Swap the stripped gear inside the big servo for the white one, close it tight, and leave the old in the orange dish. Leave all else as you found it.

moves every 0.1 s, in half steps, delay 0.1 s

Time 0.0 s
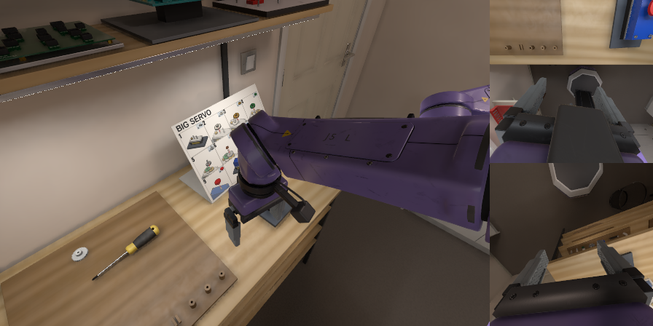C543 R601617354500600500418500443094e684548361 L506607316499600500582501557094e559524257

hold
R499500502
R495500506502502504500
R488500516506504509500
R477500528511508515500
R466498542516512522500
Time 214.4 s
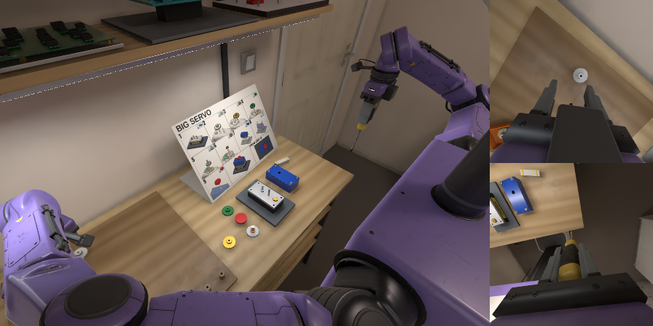C543 R596601410500600500573500568030e671584407 L381650325473596510535500594054e461577270

L484538526
L492524509
hold
hold
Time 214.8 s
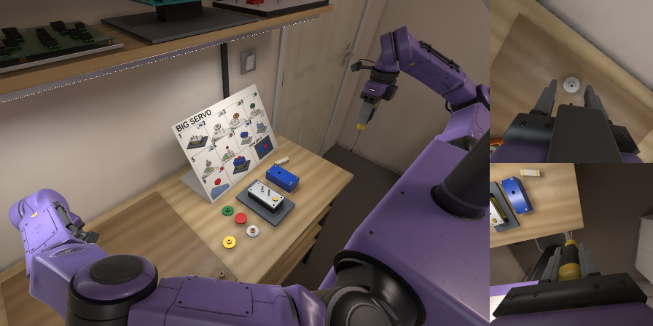C543 R596601410500600500573500568030e671584407 L379654328472595511536500593054e461580274

hold
L500524503
L500546506499500499500
L497564509
L492566509
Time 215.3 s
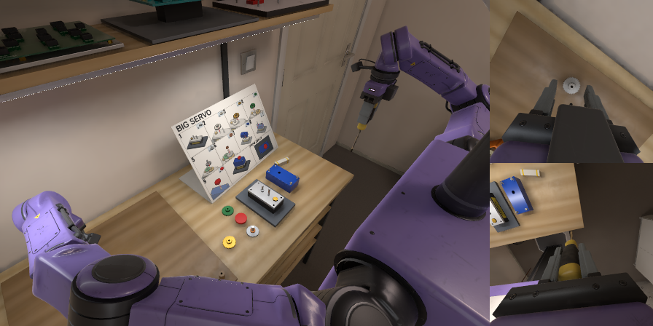C543 R596601410500600500573500568030e671584407 L379658329472595511536500593054e461583277

L492548506
L494528503
L497510500
hold
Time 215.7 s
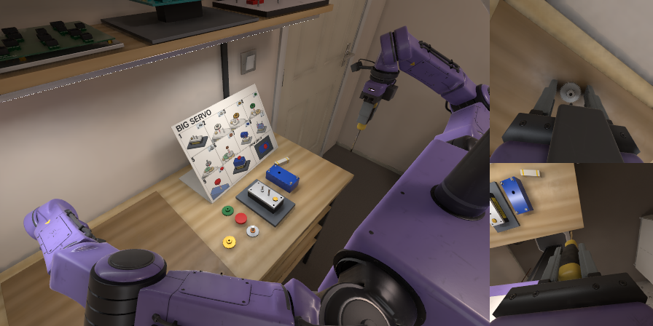C543 R597601410500600500573500568030e671584407 L379665330472595511536500593054e461587280

hold
L499506499500500500460
L499506499500500500460
L499506499500500500460
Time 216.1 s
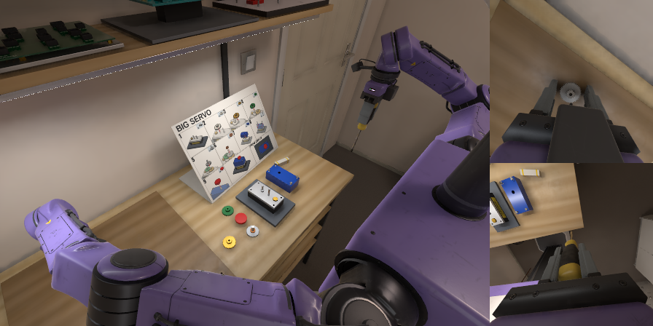C543 R597601410500600500573500568030e671584407 L378665330472595511536500593038e461587280

L500506500500500500490
L500506500500500500490
L500506500500500500490
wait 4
L499478501
L499448501501502499500
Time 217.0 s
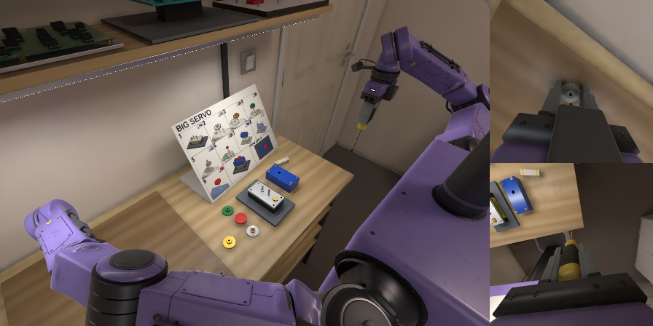C543 R597601410500600500573500568030e671584407 L379665330471595511536500593038e461587280

L499406501501504499500
L506376500500508500500
L528366508500510500500e506434456
L556376520499510499500
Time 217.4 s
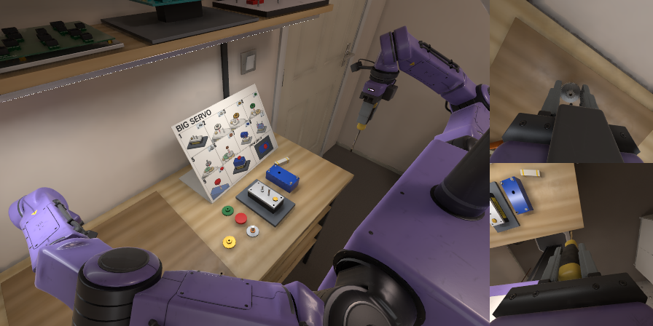C543 R596601410500600500573500568030e671584407 L379649330472595512539500592038e461579276

L591410532499510499500
L618446541499510499500
L638476546499510499500
L650490549500510497500e517458453
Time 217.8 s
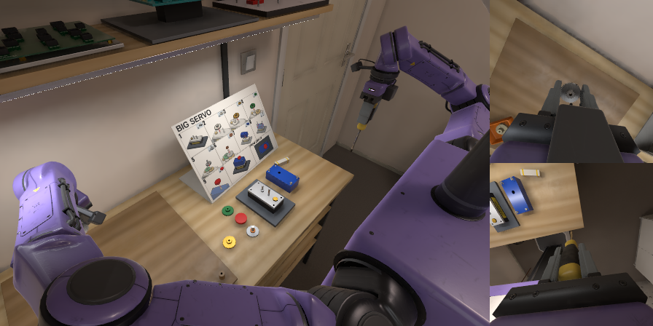C543 R596601410500600500573500568030e671584407 L394638336472595513543500590038e464568266

L653498552500510497500e516464466
L653500552500510497500e515468476
L653500552500510497500e515466490
L653500552499510499500e516466501
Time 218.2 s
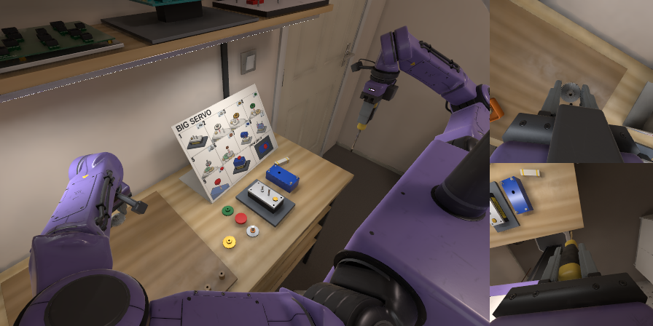C543 R596601410500600500573500568030e671584407 L417637343473595514548500588038e466563262

L654500550499510499500
L653500552500510500500
L653500552501510499500
L651502550501510499500e519460541
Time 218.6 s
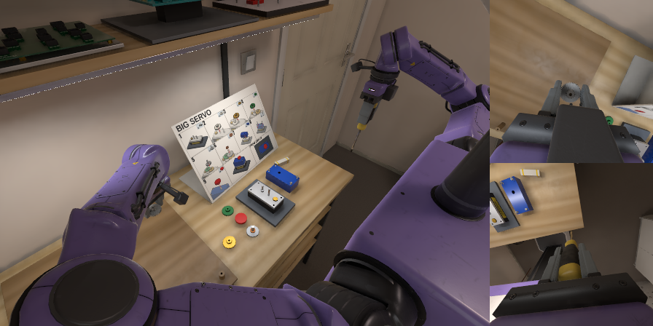C543 R596601410500600500573500568030e671584407 L440637351474595515552501585038e469557265

L652500549501510499500e521462548
L652502549499510499500e524462556
L652500549499510499500e528462566
L651500550499510499500
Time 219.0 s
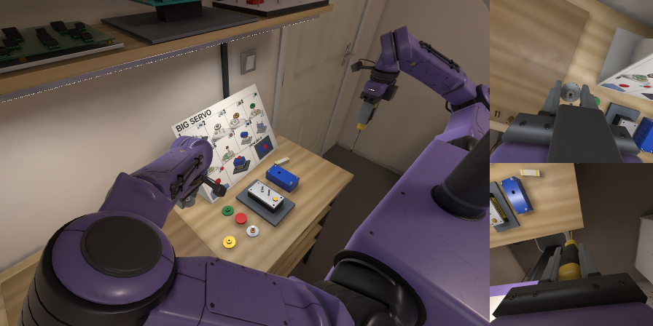C543 R596601410500600500573500568030e671584407 L463637359475595517557501582038e473551273

L651500550501510499500
L651500550501510499500e546464582
L651500550501510499500e550470584
L651500550501510499500e556474586
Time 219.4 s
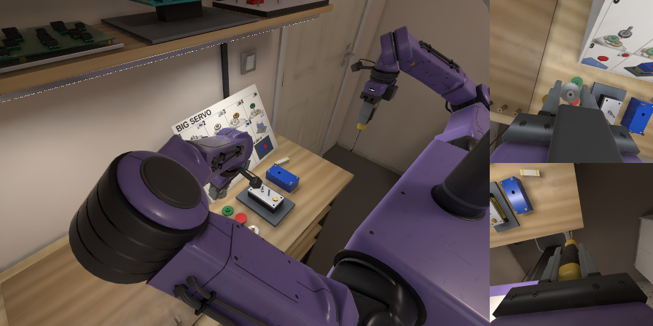C543 R596601410500600500573500568030e671584407 L486637367476595518561500580038e480544286

L650502549500510500500e561478589
L647504549500510500500e566482588
L635512544500510500500
L615522538501510499500
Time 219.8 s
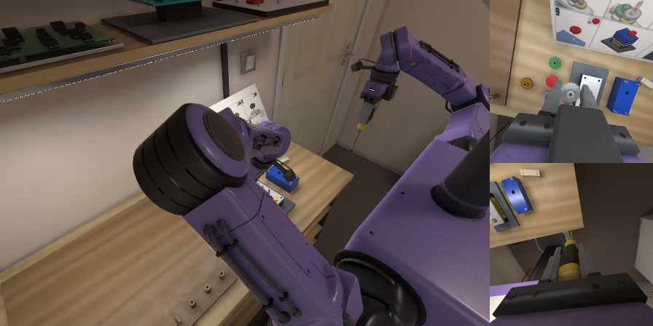C543 R596601410500600500573500568030e671584407 L508638375476595519565501576038e490541299

L583538526
L551548516
L526540508
Le502512518
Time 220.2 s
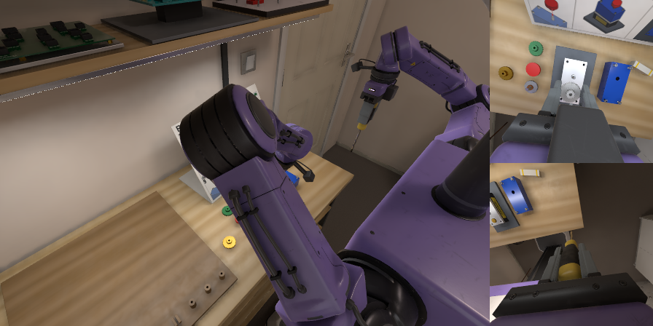C543 R597601410500600500573500568030e671584407 L519644378477595520567500574038e496542308

hold
L500502500
hold
hold
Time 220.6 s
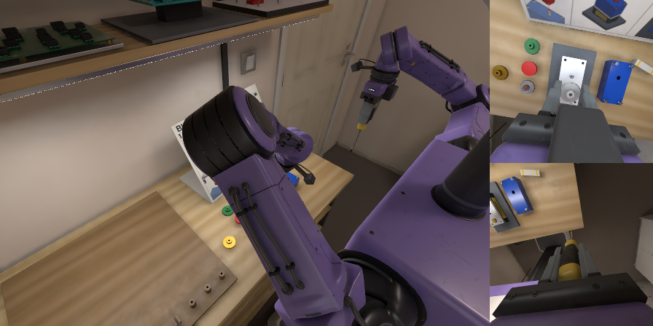C543 R596601410500600500573500568030e671584407 L520645378477595521567500574038e496543309

L500504500
L500508500
L500514500
L499514499
L499512499
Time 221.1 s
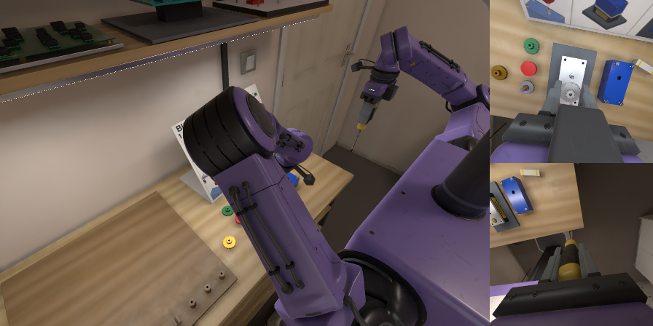C543 R596601410500600500573500568030e671584407 L520646378477595521567500574038e496544310

hold
hold
hold
hold
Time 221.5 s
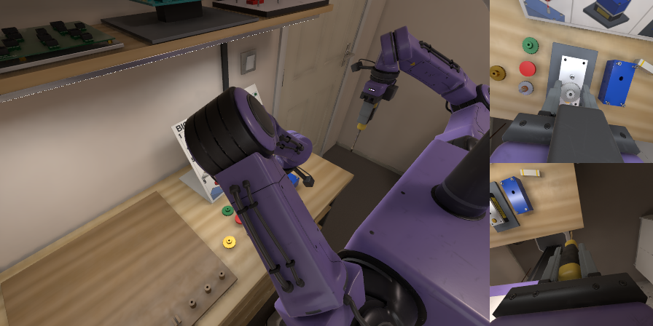C543 R596601410500600500573500568030e671584407 L520648378477595521567500574038e496544310

L500514500
L500530500
L500544500
L500546500e502522524
L499534499
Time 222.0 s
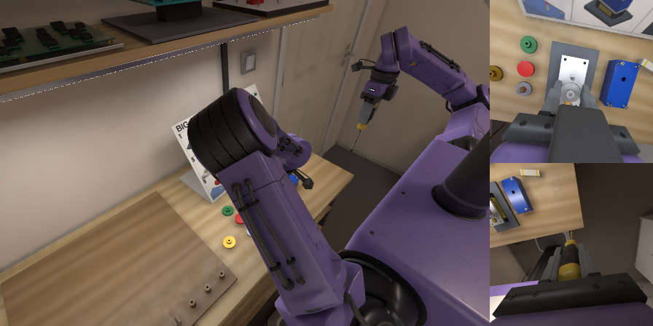C543 R596601410500600500573500568030e671584407 L520652378477595520567500574038e497546313

L500520500
L500508500500500500500
hold
hold
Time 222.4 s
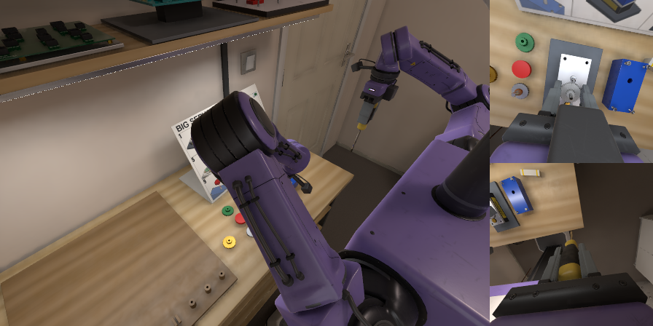C543 R597601410500600500573500568030e671584407 L520655378477595520567500574038e497547314

L500504500
L500502500500500500516
hold
hold
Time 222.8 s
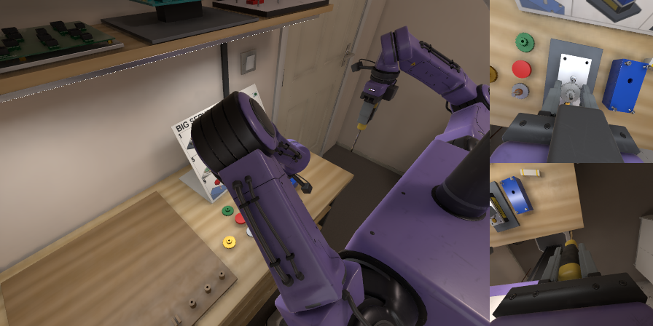C543 R597601410500600500573500568030e671584407 L520655378477595520567500574054e497547314

hold
L499502499
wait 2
L499474499
L497446497499500499500
L494408492497500494500e479468444
L485390478493500490500e463470426
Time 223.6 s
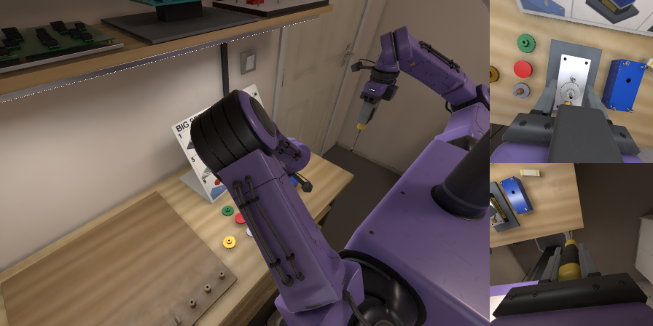C543 R596601410500600500573500568030e671584407 L519651378477595520567500574054e496544311

L463404448488500486500e441480405
L439434419485500483500e425494390
L418466397484500482500e417510379
L408486385483500481500e418522372
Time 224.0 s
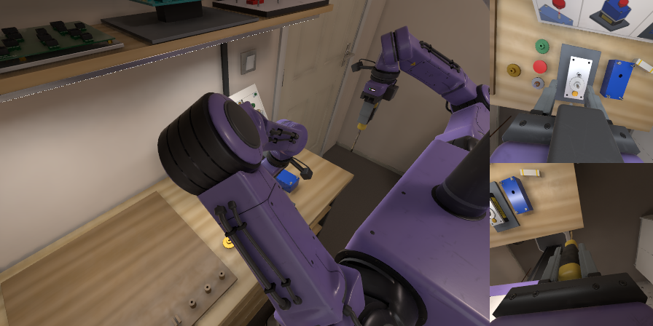C543 R597601410500600500573500568030e671584407 L514637371484598515567500574054e486542295

L405496379483500481500e426532366
L404504378481500482500e435542366
L408522382481500482500e443552374
L416544392483500483500e451560395
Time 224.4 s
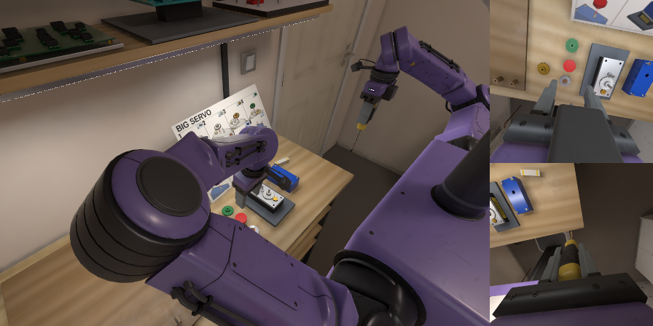C543 R596601410500600500573500568030e671584407 L499636353494600507567499575054e475548274

L437578418e460560437
L461604446e467554480
L482608472e473544513
L494592489e481534526
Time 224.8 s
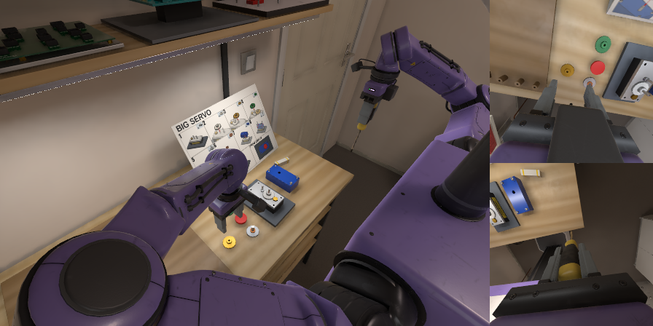C543 R596601410500600500573500568030e671584407 L489647340500600501567499575054e469557267

L498560496
L500532497500500500500
hold
hold
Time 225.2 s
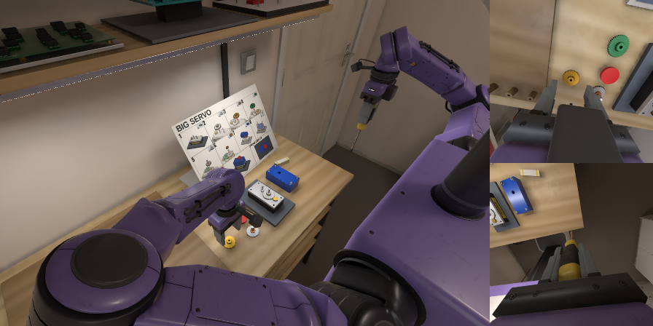C543 R596601410500600500573500568030e671584407 L489657340500600500567500574054e468559270

L500500500
hold
L500504500
L500522500
L500546500
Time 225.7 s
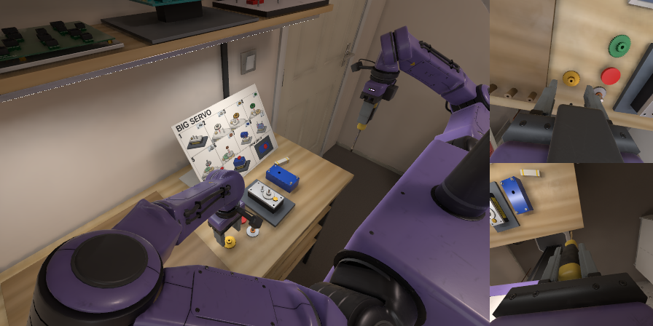C543 R596601410500600500573500568030e671584407 L489658340500600500567500574054e467560270

L500560500
L501562501
L500546500
Le495516511
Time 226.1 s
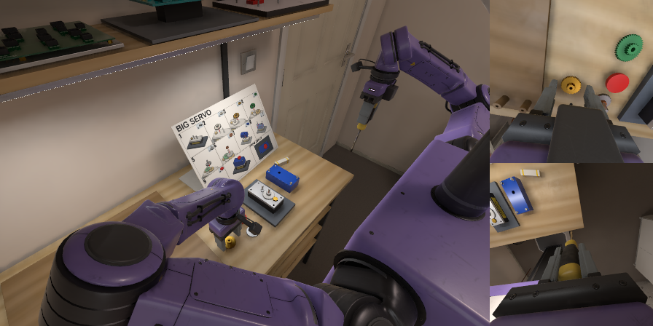C543 R596601410500600500573500568030e671584407 L489667340500600500567500574054e466562275

L500510500
hold
hold
L500500500500500500460
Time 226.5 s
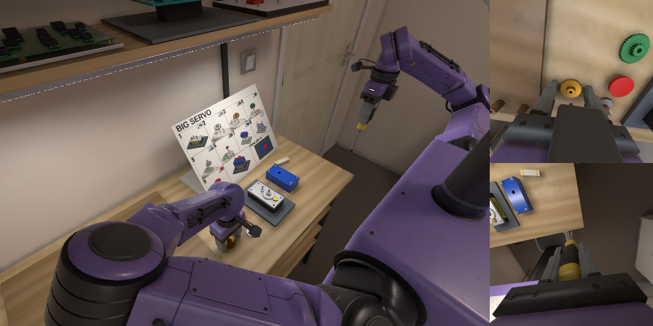C543 R596601410500600500573500568030e671584407 L489668340500600500567500574054e466564275

L500500500500500500460
L500500500500500500460
L499500499500500500490
L499500499500500500490
L499500499500500500490
L500500500
hold
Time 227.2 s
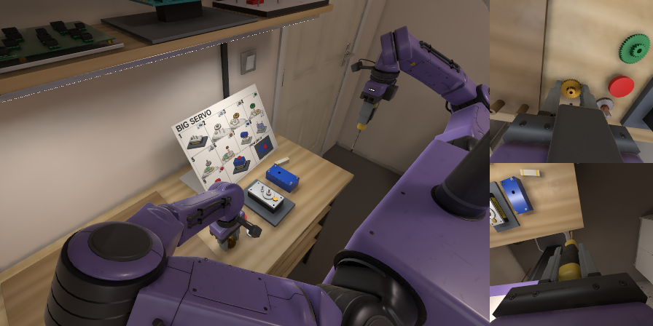C543 R596601410500600500573500568030e671584407 L489668340500600500567500574038e466564275

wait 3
L500476500
L500450500
L500414500e513468460
L501390501e517460453
L507374507e523456458
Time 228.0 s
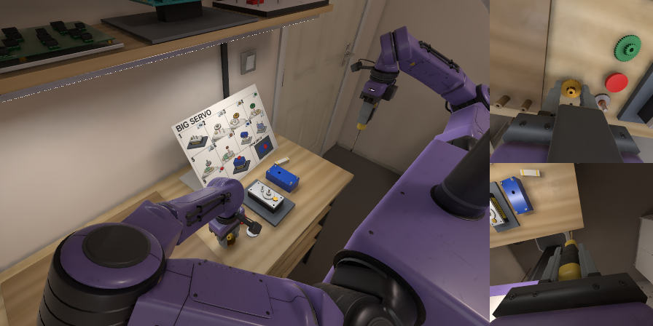C543 R596601410500600500573500568030e671584407 L489660340500600500567500575038e467559271

L515372519e528450477
L531394546e530450521
L548420574e533454567
L564454598e535462605
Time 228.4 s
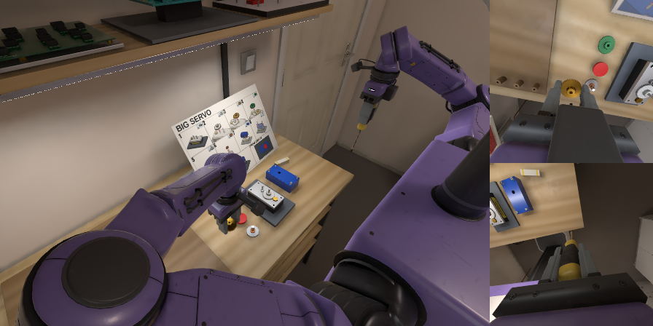C543 R596601410500600500573500568030e671584407 L491642343500600500567500575038e472552271

L573478612e538474622
L578492619e542486629
L579498620e547496628
L578500618e549506622
